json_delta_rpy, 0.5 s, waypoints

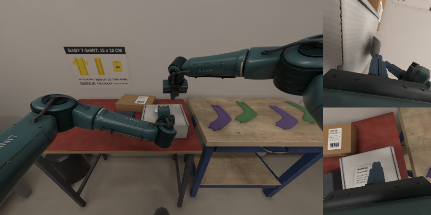R 648 -60 171, 53 1 -85, 3 -100 0, 0. L 567 -6 134, 98 2 -21, 21 0 98, 0. Base. Head 0 32. Camera 119 0 432, 85 0 -52, 0 -100 0

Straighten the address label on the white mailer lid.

{"right": {"position": {"x": 0.1, "y": 0.0, "z": 0.1}, "grip": 0.02}, "left": {"position": {"x": -0.2, "y": -8.0, "z": -4.1}, "rotation": {"roll": 0.0, "pitch": 0.1, "yaw": -0.3}}, "head": {"pan": 0.1, "tilt": 0.1}}
